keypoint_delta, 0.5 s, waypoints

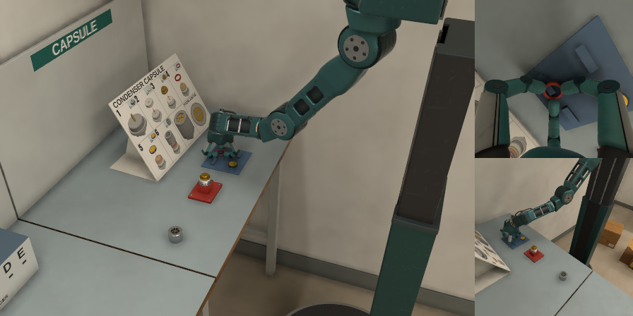R -57 1049 1494, -1 97 26, 2 26 -97, 28, tips 0 -24 136, 18 11 136, -18 11 136. Base. Camera 1056, 0 58 81, 100 0 0

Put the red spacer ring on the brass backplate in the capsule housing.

R500475497501505486501497515t500503498i497498498m503497498 B500500500
